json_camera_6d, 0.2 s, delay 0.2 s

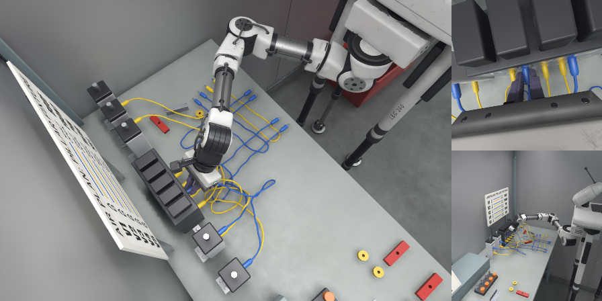R -102 110 872, -35 62 70, -61 -72 32, 12. Base. Camera 1846, -3 -39 -92
{"arm": {"position": [-0.102, 0.110, 0.872], "rotation": [-0.705, 0.316, -0.635, -0.614, -0.719, 0.324], "gripper": 0.012}, "base": [0.000, 0.000, 0.000]}

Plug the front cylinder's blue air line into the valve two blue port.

{"arm": {"position": [-0.101, 0.110, 0.871], "rotation": [-0.700, 0.322, -0.637, -0.621, -0.715, 0.322], "gripper": 0.026}, "base": [0.000, 0.000, 0.000]}
